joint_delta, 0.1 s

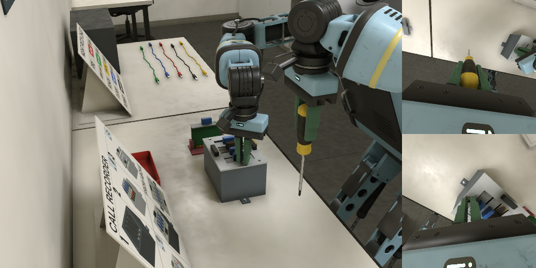R joints 111 -2 -90 77 -93 89 -152, 477 82 121, -1 0 -100, 78 -62 0, 8. L joints 134 61 -85 110 -73 107 -127, 436 313 312, -1 0 -100, 1 -100 0, 29. Torso joints 425. Base. Camera 794 965 702, -20 -85 -48, -97 25 -4

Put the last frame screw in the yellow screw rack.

R501500501500501501500498 L500500500500500500500471
